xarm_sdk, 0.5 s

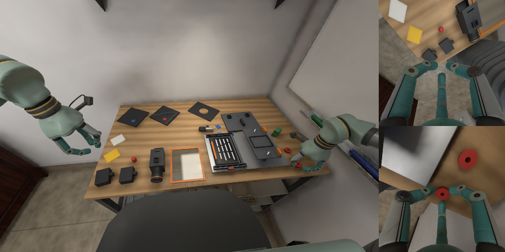R 363 -532 802, 0 0 -100, 1 -100 0, 35, tips 0 -26 146, 22 13 147, -22 13 147. L 403 284 998, 0 -18 -98, 0 -98 18, 20, tips 0 18 147, 16 -9 147, -15 -9 147. Base. Head -6 46. Camera 105 -9 1365, 69 -7 -72, -10 -100 0
right.set_servo_cartesian([362.5, -531.6, 801.7, -179.9, 0.0, 0.4])
right.set_gripper_position(209)
right.move_thumb(0.0, -25.6, 146.5)
right.move_index(22.0, 13.0, 146.6)
right.move_middle(-21.7, 12.9, 146.8)
left.set_servo_cartesian([402.6, 283.6, 997.7, 169.9, -0.2, 0.2])
left.set_gripper_position(119)
left.move_thumb(0.0, 18.0, 146.8)
left.move_index(15.8, -9.0, 146.9)
left.move_middle(-15.3, -9.1, 146.6)
base.move(0.0, 0.0, 0.0)
head.move(-5.7, 45.8)

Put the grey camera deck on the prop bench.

right.set_servo_cartesian([377.5, -511.2, 870.4, -179.9, 0.0, 0.4])
right.set_gripper_position(210)
right.move_thumb(0.0, -25.7, 146.5)
right.move_index(22.2, 13.0, 146.6)
right.move_middle(-21.4, 12.9, 146.8)
left.set_servo_cartesian([402.5, 283.8, 997.7, 169.8, -0.2, 0.2])
left.set_gripper_position(117)
left.move_index(15.4, -8.6, 147.1)
left.move_middle(-15.6, -8.5, 146.7)
base.move(0.0, 0.1, 0.0)
head.move(-5.7, 45.6)
